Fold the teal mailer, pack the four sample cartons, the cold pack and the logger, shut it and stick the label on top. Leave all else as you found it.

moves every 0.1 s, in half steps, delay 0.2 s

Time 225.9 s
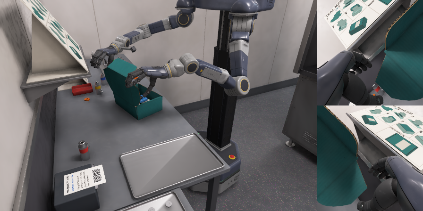C530 R422596515466576445473436428070t515504624i521589625m504589625r487589622l473590609e471562635 L474596447438576480576564510070t516495624i521411626m504411625r488411622l473412610e590611480

R472492488494490491500 L476504481512510503500e488472468
R479496471495488489500 L464506485511510502500
R496504463497492491500e495500448 L462504503509508501500
R510504468499496494500e495516472 L471500517
R522500489 L494498527501500498500
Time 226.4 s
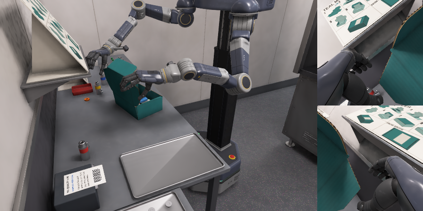C530 R416597510478576439473435429070t515504624i521589625m504589625r487589622l473590609e468537616 L468597444435576494575565510070t516495624i521411626m504411625r488411622l473412610e586605474

R530496506502500497500 L511496530501500498500
R532496510505502496500 L517496529502500497500
R528494505505502496500 L514496526503498492500
R526496501508504496500 L507496525502496489500
R527496496509506497500t503502500 L503494524501494491500
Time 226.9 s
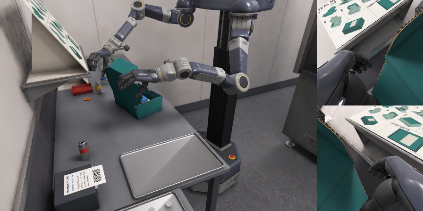C530 R422597508481578440470438428071t513503624i521589625m504589625r487589622l473590609e468537619 L467597450437578496577563511071t513496624i521411626m504411625r488411622l473412610e587606476

R523496494506504499500t505503501 L502494518499496494500t504498500
Rt505503501 Lt504498500
Lt502499500
Rt500499500 L502500501500498500500
Rt499500500
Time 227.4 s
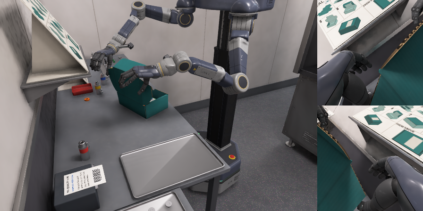C530 R426597508481581445467442426069t516505625i521589625m504589625r487589622l473590609e468539622 L468596454442581495580558513069t516495624i521411626m504411625r488411622l473412610e586606476

Lt500500501
hold
Lt499500500
R503498502 L501498503
L501496503
hold
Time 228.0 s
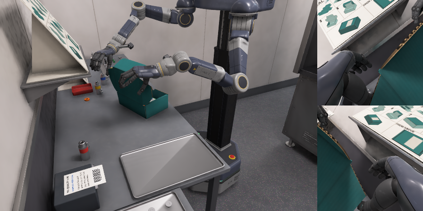C530 R426597508481581445467442426069t515505625i521589625m504589625r487589622l473590609e468539622 L468597454442581494580558514069t516495625i521411626m504411625r488411622l473412610e586606476

L503498502
hold
R503498502 Lt500501500
R502500501500500507500 L511498491501498503500
R500502500499498523500 L526498477499492509500
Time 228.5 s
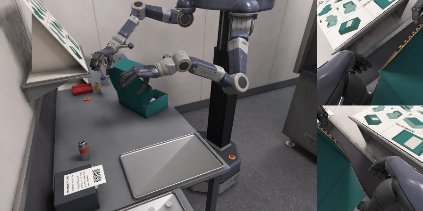C530 R426596508481581445467442426069t515505625i521589625m504589625r487589622l473590609e468539622 L468596454442581494580558514069t515495624i521411626m504411625r488411622l473412610e586606476

R503506495496498531500 L532498471496488509500
R499504497494504527500 L530498477493488507500
R496504499494508523500 L526498484489490505500e518514512
R494506501498508518500 L527504489484488501500e519516518
R498502499 L529506493480484501500
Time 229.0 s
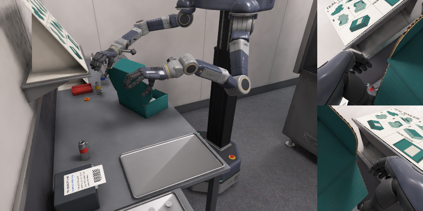C530 R424597507462573443480433428069t515505625i521589625m504589625r487589622l473590609e472575629 L475596448438577485575564518070t515496624i521411626m504411625r488411622l473412610e591611480

L526506501477482501500
R502498501 L520506514477482501500
L511504515483488500500
L505502506491494499500
hold
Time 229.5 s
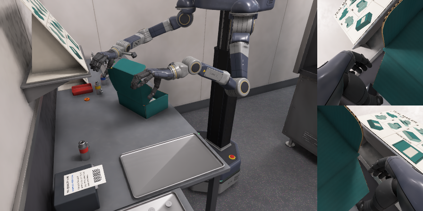C530 R423598507458571443481432429069t515505625i521589625m504589625r487589622l473590609e474580629 L481598448441571462572568516070t515496624i521411626m504411625r488411622l473412610e594618491

hold
hold
hold
R505492493499500502500 L492492504
R507490486497500501500 L485488507501502503500
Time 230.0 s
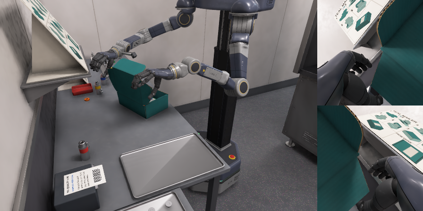C530 R423598507459571443481432429069t515505625i521589625m504589625r487589622l473590609e474580629 L481598448442571460572568516070t515496624i521411626m504411625r488411622l473412610e594618492

R512494489 L493492510
R517496500 L503496514
R520496506502500501500 L509498518501498498500
R522496508503500499500t502499500 L511498520t501499500
R523498506504502498500t503500500 L508498520501498498500t502499500
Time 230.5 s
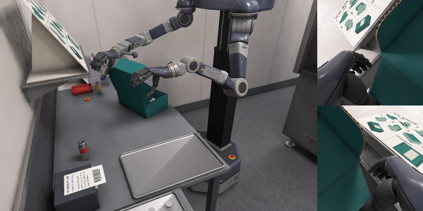C530 R426596506458571443482432429070t513504624i521589625m504589625r487589622l473590609e476584628 L479596450441571461572568516071t513496624i521411626m504411625r488411622l473412610e592618492

R522496503502502497500 L505498521502498497500t503498500
R523496499502502497500t505502500 L503496524503500495500t505498500
R524496497505502496500 L500496524505498493500t506497501
R526494494508502496500t506504501 L496496524503498492500
R523496491508502496500t506504501e504516481 L495496521503498495500t506497501
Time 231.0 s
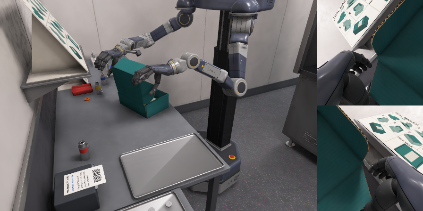C530 R431596507459574447479435427072t512502624i521589625m504589625r487589622l473590609e478588628 L481596455445574462574565518071t512497624i521411626m504411625r488411622l473412610e591619493

R516496494t506504501e505514486 L495496514502498497500t506497501
Re503506492 L498498506501498498500t505497501
hold
hold
Rt502502500 Lt502498500
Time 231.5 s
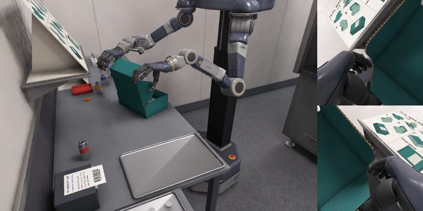C530 R433596506460577449478439424069t517505624i521589625m504589625r487589622l473590609e479590626 L480596458448576462576562520069t517495625i521411626m504411625r488411622l473412610e589618493

R505498496500502500500 L499500504501498498500
R511500488512508501500t501501500 L490500510499492487500
R518498481522514503500 L480498518496486478500t501499500
R524496480519516508500t500501500 L481496524491484482500
R529496483511516512500 L486496527488486489500
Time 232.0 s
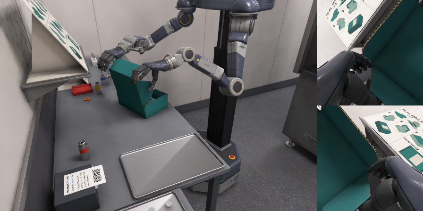C530 R435596505457580458474445421069t517505624i521589625m504589625r487589622l473590609e478591620 L478596459457580459580555523069t517494625i521411626m504411625r488411622l473412609e584616490

R532496485506512512500t500500501 L488496531487490494500t500500499
R532496485504508512500 L488496531488494497500i500501499
R529496483 L485498529493496500500
R524498483498500503500 L485498526496500502500
R515498489t500502500i500497500m500499500r500494500l500495500e498500492 L491498516t500500501
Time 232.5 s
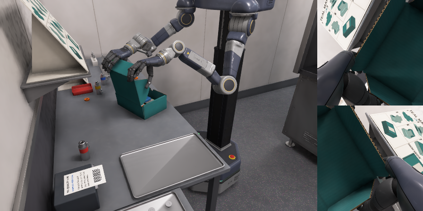C530 R441595501446578468472447420071t515504625i521589625m504589625r487589622l473590609e481595612 L475595466465578448581553525069t516495624i521411625m504411625r488411622l473412609e578614492

Rt500507500i500495500m500498500l500495500
Rt500512500i500492501m500496500l500497500 L501498503i501501500
Rt501510500m500497500l499501499
Rt501506500i500494500m500497500r500497500l499501498
Rt501501500m500498500r500496500l499500498 Li500500501
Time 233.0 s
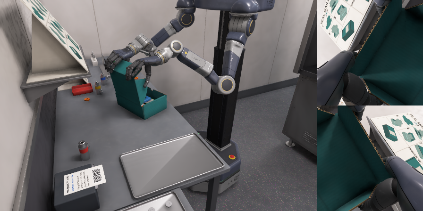C530 R443595499446577467472446420060t514511625i521586626m504586625r487584622l474582611e480595611 L473595468464577447581554524071t515497624i521411625m504411625r488411622l473412609e577614492

Rt501500500i500496500m500498500r500496500l499498498 Lt501498500
R505502503493498503500t501499500i500498500 L504500501503504507500
R506504509485496507500t502499500 L509502501503510517500
R508502513480494508500i500499500 L513500502504514522500t501498500
R508502513480492508500t502499500m500501500 L515500503505518525500
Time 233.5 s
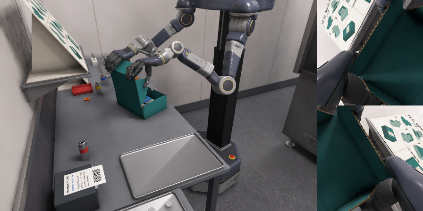C530 R443595500444574462475441423060t514509625i521584625m504584625r487580622l472581609e483598613 L474595468458575450579558521070t515496624i521411626m504411625r488411622l473412609e580616494

R510504514480492508500 L515504506506520523500
R515508517480492508500 L518506510510524521500t501497500
R516510519483490508500t502500500i500499500 L519508511511526520500e550508508
R516510519484488506500 L519508511510526517500t502498501
R516512519484488506500 L519508511508526517500t503498501
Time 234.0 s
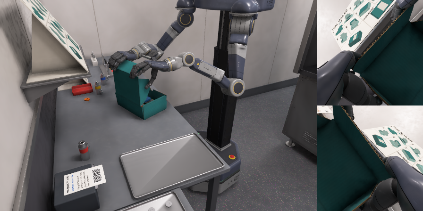C530 R446596503443561445486427433062t513507625i521585625m504585625r487579622l472581609e494609621 L477596470434567466568572511069t514495624i521411626m504411625r488411622l473412609e595622499

R515512517484488506500t502500500 L518510512508526517500
R516512516484488506500 L515508513506524516500t503499500
R514514515487488505500 L511504515501524516500t502500500i500499500
R511516515487490505500 L510506514503522514500t501495500i500501500m500502500
R511516515488490504500 L512514511502516511500t502490500i500504500m500503500
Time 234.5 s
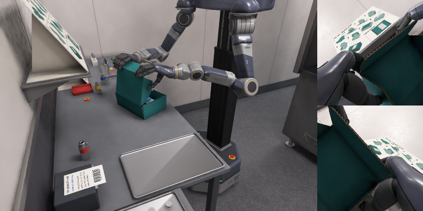C530 R450598507447548430498417444064t513507624i521586625m504585625r487579622l472581609e502613629 L481598474418556487557582499070t514496624i521411626m504411625r488411622l473411609e610617490

R514516515491490503500 L516520509500508507500t502489500
R514516515492490504500 L519518508498506506500t502501500i500499500m500499500
R517518521494490501500 L520514524498506506500t501506500
R522522527498492496500 L525516531t501508500i500497499
R526522530501492496500 L527520531t502505500m500499500e517500507
